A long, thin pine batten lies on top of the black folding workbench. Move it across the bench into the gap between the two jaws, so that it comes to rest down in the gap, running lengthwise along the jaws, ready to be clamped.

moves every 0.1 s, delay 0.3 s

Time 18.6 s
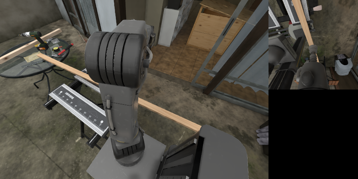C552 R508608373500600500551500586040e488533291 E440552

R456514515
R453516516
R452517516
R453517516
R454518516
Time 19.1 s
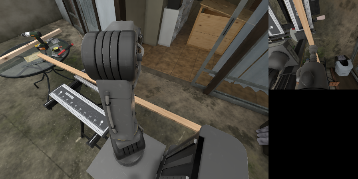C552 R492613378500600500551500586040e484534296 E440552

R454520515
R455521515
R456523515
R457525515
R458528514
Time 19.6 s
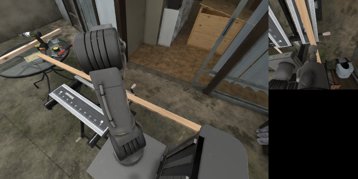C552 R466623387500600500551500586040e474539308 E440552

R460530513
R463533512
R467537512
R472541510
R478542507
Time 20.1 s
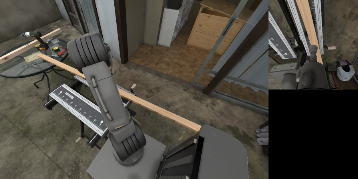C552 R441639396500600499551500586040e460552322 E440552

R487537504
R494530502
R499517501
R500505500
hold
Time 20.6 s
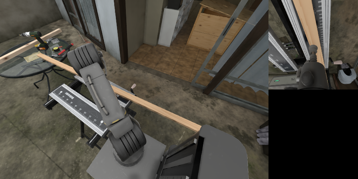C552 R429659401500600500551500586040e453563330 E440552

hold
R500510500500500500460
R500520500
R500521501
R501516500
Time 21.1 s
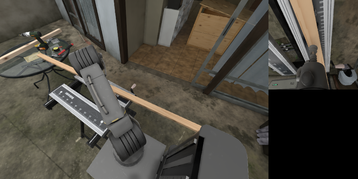C552 R429663401500600500551500586040e452565332 E440552

R501511500
R500508500
hold
R499505500
hold
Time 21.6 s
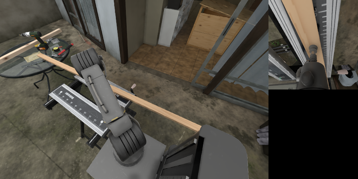C552 R429672401500600500551500586000e450569335 E440552

hold
R499499500
R499492500
R500485500
R500481501
R500485501
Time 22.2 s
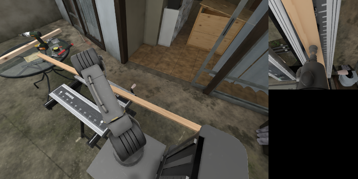C552 R429672400500600500551500586000e451569335 E440552

hold
hold
hold
R498497496
R495497492500501500500
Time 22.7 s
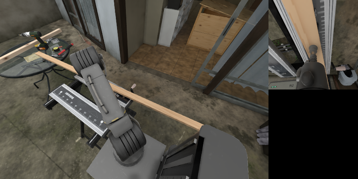C552 R429667401500600500551500586000e452567333 E440552

R491497486
R488498482500502500500
R485498478500502500500
R484497476500503500500
R483497474500503500500
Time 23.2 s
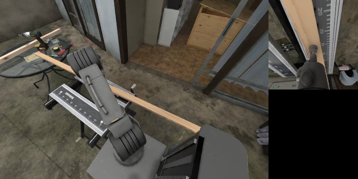C552 R425667395500600500553500585000e450564330 E440552

R483498475500502500500
R485502477499502500500
R487505480499502500500
R490510485
R494514490e490507498
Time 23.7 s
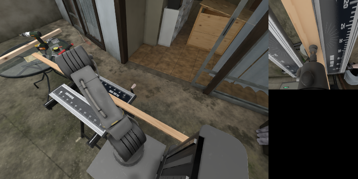C552 R416667382500600500557500582000e445561323 E440552

R498515496500500500500
R499514498
R500510500
R500507500
hold
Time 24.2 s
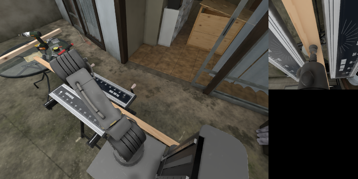C552 R413675378500600500558500581000e442563322 E440552

hold
R500506500500500500530
hold
hold
hold
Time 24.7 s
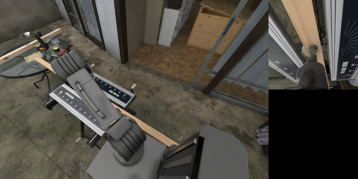C552 R412677378500600500558500581000e440565323 E440552

hold
hold
hold
R501498499
R501494499
R500483500
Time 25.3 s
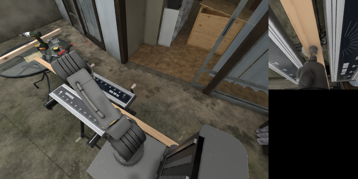C552 R412678378500600500558500581040e440566324 E440552

R500471500
R500460500
R500453500
R500452500
R500457500
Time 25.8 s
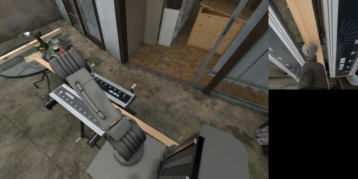C552 R413670378500600500558500581040e443561321 E440552

R500474500
hold
hold
hold
hold
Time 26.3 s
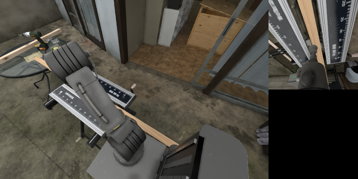C552 R412648378500600500558500581040e449552313 E440552

R500500500
hold
hold
hold
hold
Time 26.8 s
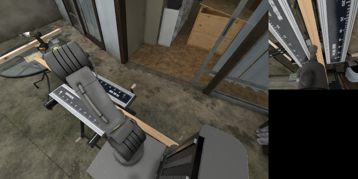C552 R413648378500600500558500581040e449552313 E440552

hold
hold
hold
hold
hold
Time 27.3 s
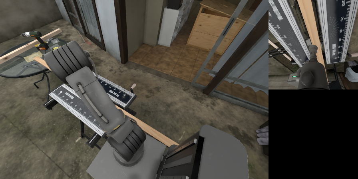C552 R413648378500600500558500581040e449552313 E440552

done
